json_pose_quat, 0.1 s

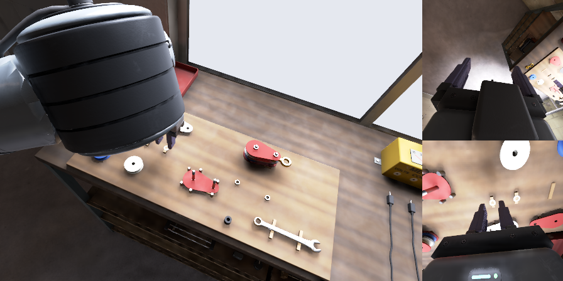R 306 -571 66, 0 1 -100, 42 91 1, 28. L 527 -7 349, 0 0 -100, 0 -100 0, 94. Camera -86 -631 632, 57 -10 -82, -5 -99 9
{"right": {"position": [0.306, -0.571, 0.066], "rotation": [0.000, -0.217, -0.976, -0.004], "gripper": 0.028}, "left": {"position": [0.527, -0.007, 0.349], "rotation": [0.000, 1.000, 0.000, 0.000], "gripper": 0.094}}

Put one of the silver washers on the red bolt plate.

{"right": {"position": [0.306, -0.571, 0.063]}}
